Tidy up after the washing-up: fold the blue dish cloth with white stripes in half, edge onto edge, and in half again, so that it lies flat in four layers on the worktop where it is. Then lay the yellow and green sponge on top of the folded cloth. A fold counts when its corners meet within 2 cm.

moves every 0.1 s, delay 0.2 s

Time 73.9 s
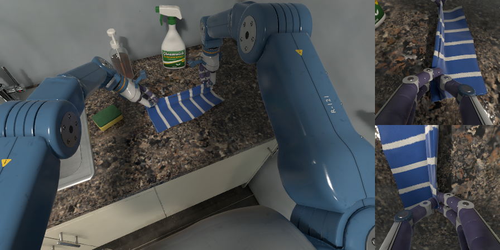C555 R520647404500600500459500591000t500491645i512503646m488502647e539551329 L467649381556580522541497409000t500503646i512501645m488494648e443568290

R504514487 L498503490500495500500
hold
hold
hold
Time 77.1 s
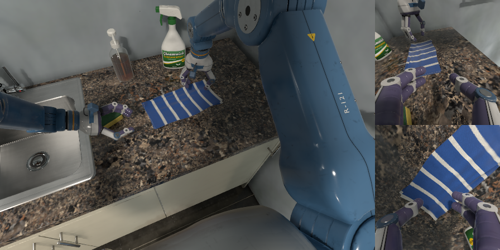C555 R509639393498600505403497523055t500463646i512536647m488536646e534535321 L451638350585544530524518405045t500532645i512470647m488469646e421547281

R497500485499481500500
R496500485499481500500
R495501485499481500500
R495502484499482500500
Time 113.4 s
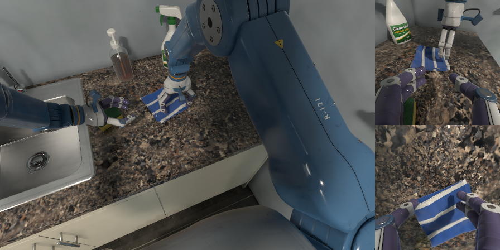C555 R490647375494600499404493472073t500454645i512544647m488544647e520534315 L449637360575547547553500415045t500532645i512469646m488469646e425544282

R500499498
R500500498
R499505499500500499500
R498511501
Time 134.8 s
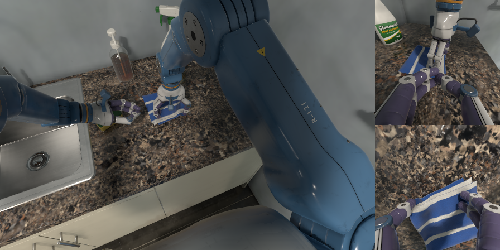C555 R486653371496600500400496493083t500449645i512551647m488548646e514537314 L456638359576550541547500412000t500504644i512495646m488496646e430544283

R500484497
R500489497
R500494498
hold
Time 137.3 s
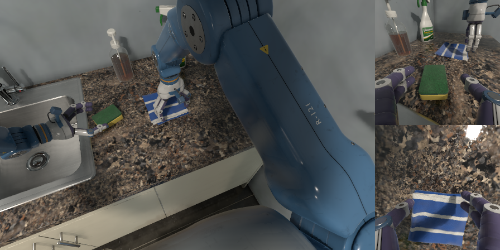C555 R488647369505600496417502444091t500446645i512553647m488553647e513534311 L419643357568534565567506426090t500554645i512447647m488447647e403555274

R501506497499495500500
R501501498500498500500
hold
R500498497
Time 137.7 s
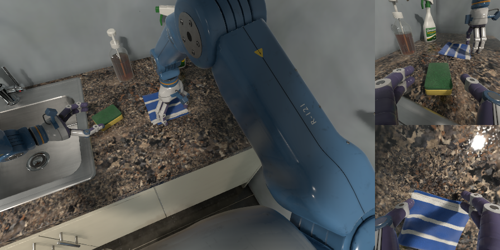C555 R488650368507600494427501432091t500446645i512553647m488553647e512536312 L416643358567533567569507428090t500554645i512447647m488447647e401556274

R500499497
hold
R500502498
R500507498
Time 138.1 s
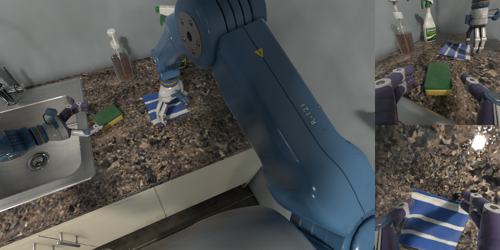C555 R489650368507600494427501432091t500446645i512553647m488553647e513536312 L416643358567533567569507428090t500554645i512447647m488447647e401556274

R500510497
R500509497
R500505498
hold
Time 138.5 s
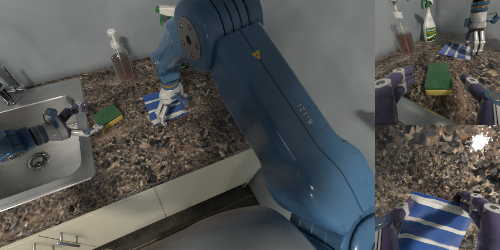C555 R489653368507600494427501432091t500446645i512553647m488553647e512538313 L416643358567533567569507428090t500554645i512447647m488447647e402556274

R501501497
hold
hold
R501501498500501500500t500498501i500502500m500502501
R502501499t500494501i500505500m500505501
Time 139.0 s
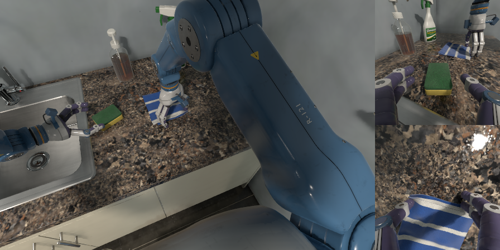C555 R489654368507600494427501432091t500446645i512553647m488553646e512539314 L416643358567533567569507428090t500554645i512447647m488447647e401556274

R503501500t500494500m500506500
R503501500500501500500t500493500i500505500m500508500
R502501499t500497500i500504500m500508500
R502501499t500499500
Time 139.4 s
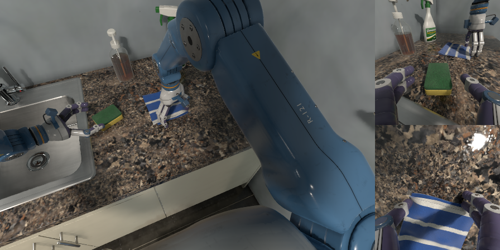C555 R489654369506600494426501433099t500441646i512557647m488556647e513539315 L416643358567533567569507428090t500554645i512447647m488447647e401556274

hold
hold
hold
R500492498m500499500
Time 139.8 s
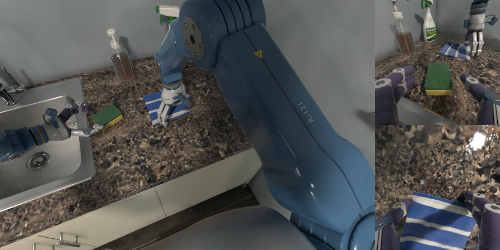C555 R490654369506600494425500433107t500438646i512560647m488564647e514539315 L416643358567533567569507428090t500554645i512447647m488447647e401556274

R499484500501502499500t500506500i500496500m500496500
R494482506502506500500m500489500
R489486512502510502500t500504500m500489500
R485492518502514503500i500496500m500496500
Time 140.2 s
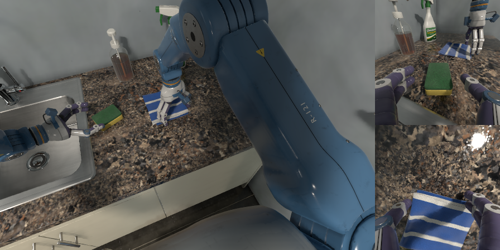C555 R490651370506600494424501435102t500441646i512559647m488562647e514537314 L416643358567533567569507428090t500554645i512447647m488447647e402556273

R484495521503516503500i500496500m500497500
R485498520503515503500t500501500i500496500
R488500515502513503500t500502500
R493506507501509503500t500504500i500497500m500497500
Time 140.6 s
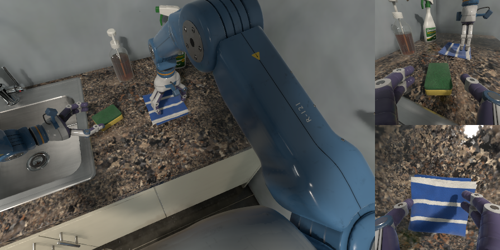C555 R483648379502600497412500452093t500444646i512554647m488554647e514541316 L416643358567533567569507428090t500554645i512447647m488447647e401556274

R497511501t500516500i500488500m500487500
R500508498501501501500t500504500i500497500m500496500
Rt500498500i500502500m500503500
R501500496500500500500m500507500
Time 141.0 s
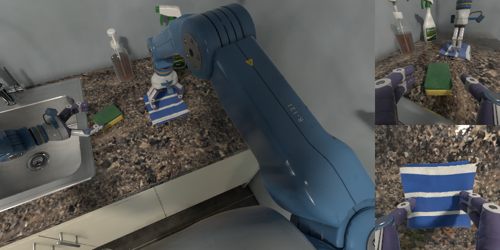C555 R480651383499600498408498462077t500453646i512547647m488547647e514547318 L416643358567533567569507428090t500554645i512447647m488447647e401556274

hold
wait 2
R503501493
R503503493
R503508493
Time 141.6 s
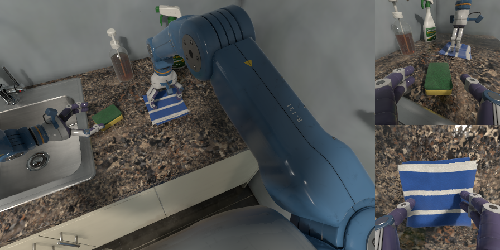C555 R480651384499600499407498462087t500447646i512552647m488552647e514548319 L416643358567533567569507428090t500554645i512447647m488447647e401556274

R503510493
R503509493
R504506493
R506504494
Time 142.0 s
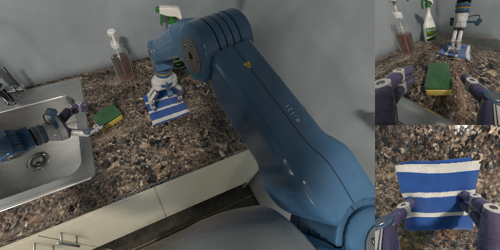C555 R480653384499600499408498462088t500447646i512552647m488552647e513549319 L416643358567533567569507428090t500554645i512447647m488447647e402556274

R508503494t500500499
R510503495
R512503496
R513502496t500499500m500499500
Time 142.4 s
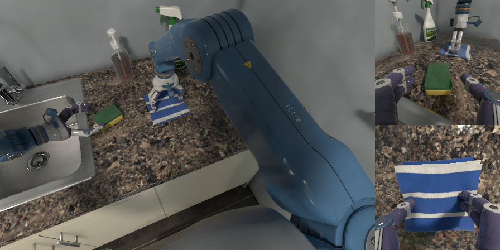C555 R481654384499600499408499462088t500448646i512552647m488553647e514549320 L416643358567533567569507428090t500554645i512447647m488447647e402556274

R511502495
R507502494
Rt500499500
Ri500499499m500498500
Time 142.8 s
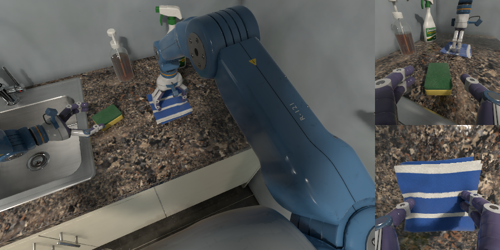C555 R484654385499600499408498462089t500447645i512553647m488553647e516548320 L416643358567533567569507428090t500554645i512447647m488447647e401556274

hold
R507501495500500500500
R515501497
R522501499
R525500500i500500501
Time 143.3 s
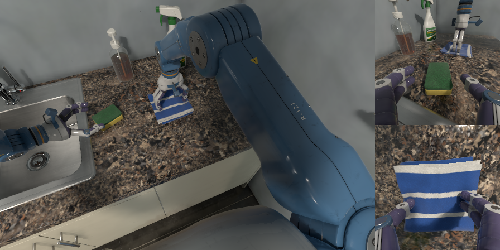C555 R486654385499600499408499462088t500447645i512552646m488552646e517548320 L416643358567533567569507428090t500554645i512447647m488447647e402556274

R526501500
R526501501
R525500501t500499501
R525500501
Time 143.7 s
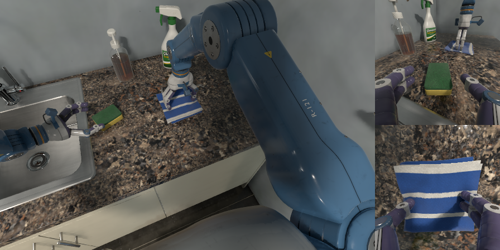C555 R495654386498600499408498462088t500447645i512552647m488552646e522545322 L416643358567533567569507428090t500554645i512447647m488447647e401556274

R524501501
R521501501
R516501500
R509500499
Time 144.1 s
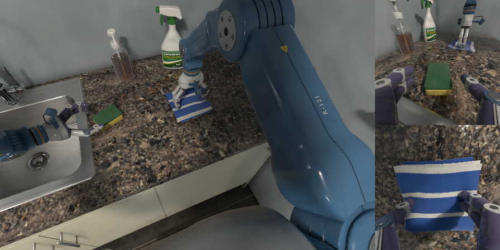C555 R504654387499600499408498462088t500446646i512552647m488552647e528543324 L416643358567533567569507428090t500554645i512447647m488447647e402556274

R504496498
R502489497t500500499
R503484494500497500500t500505499i500495500m500495500
R504484489500493499500m500495500
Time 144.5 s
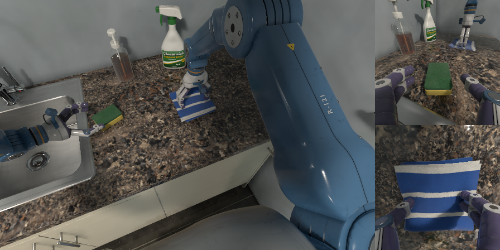C555 R507653387499600499408498462089t500446646i512552647m488551647e531542324 L416643358567533567569507428090t500554645i512447647m488447647e402556274

R506488483499489498500t500505500m500495500
R508493480498486497500i500497500
R508496478498484497500t500502500
R509498478498483497500t500498500i500499500
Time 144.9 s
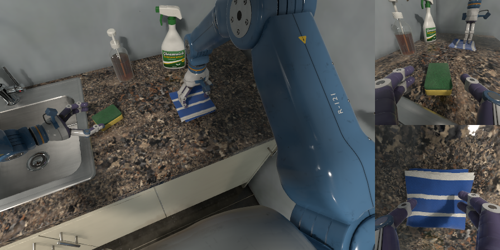C555 R509648383501600498413500451079t500451645i512547647m488547647e532536321 L416643358567533567569507428090t500554645i512447647m488447647e401556274

R508499478498484497500t500510500i500491500m500490500
R508500480498486497500t500502500i500499500m500499500
R506503484498489498500t500509500i500493500m500494500
R504508490498494499500t500497500i500503500m500504500
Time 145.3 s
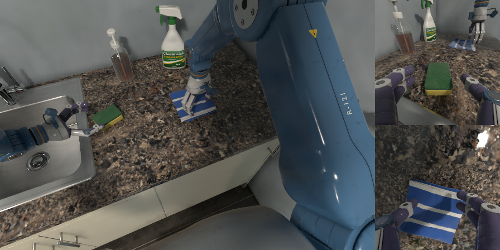C555 R512647374505600496426501432070t500455646i512543647m488542647e532531318 L416643358567533567569507428090t500554645i512447647m488447647e401556274

R503509495
R502505498500499500500
hold
hold
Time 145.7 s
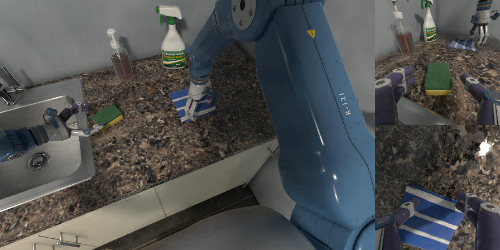C555 R513650371507600494432501427072t500455646i512544647m488544647e531531318 L416643358567533567569507428090t500554645i512447647m488447647e402556274

hold
R501503498
R501508498
R501509498500499500500
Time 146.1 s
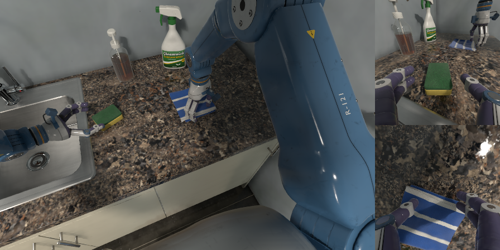C555 R513651371507600495432501426074t500454645i512545647m488545647e531531318 L416643358567533567569507428090t500554645i512447647m488447647e402556274

R501506498
R501504498
hold
Rm500501500
